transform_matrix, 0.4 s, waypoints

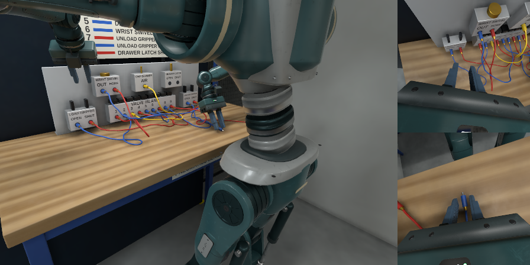R 299 -165 19, -53 3 -85, 5 100 0, 26. L 488 285 228, 50 -24 -83, -43 -90 0, 26. Base. Camera -289 499 345, 68 -63 -38, -67 -74 3
right matrix: -0.845 0.055 -0.532 0.299 0.046 0.998 0.030 -0.165 0.532 0.002 -0.846 0.019; gripper: 0.026
left matrix: 0.754 -0.427 0.499 0.488 -0.356 -0.904 -0.237 0.285 0.552 0.001 -0.834 0.228; gripper: 0.026
base: 0.000 0.000 0.000

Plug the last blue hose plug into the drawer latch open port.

right matrix: -0.846 0.064 -0.530 0.300 0.053 0.998 0.035 -0.165 0.531 0.002 -0.847 0.017; gripper: 0.000
left matrix: 0.754 -0.427 0.499 0.488 -0.356 -0.904 -0.237 0.285 0.553 0.001 -0.834 0.228
